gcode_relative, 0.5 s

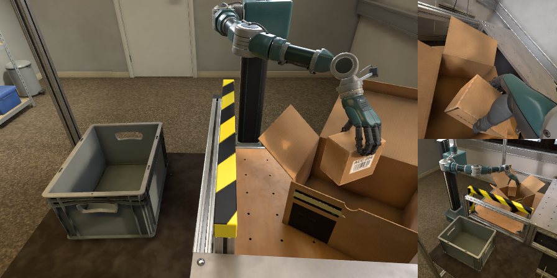R 661 245 789, 0 0 -100, 90 43 0, 85, tips 15 -7 124, 21 93 126, 4 92 125, -12 92 122, -29 92 108. Camera 1295 -136 1238, -81 -7 -58, -7 100 -3

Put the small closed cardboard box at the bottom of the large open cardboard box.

G91 G1 X6.6 Y-2.5 Z-100.3 A0.6 B0.0 C-1.0 S69.7
M100 (index) -1.0 -0.3 -0.3
M100 (little) 1.4 -0.5 -0.8
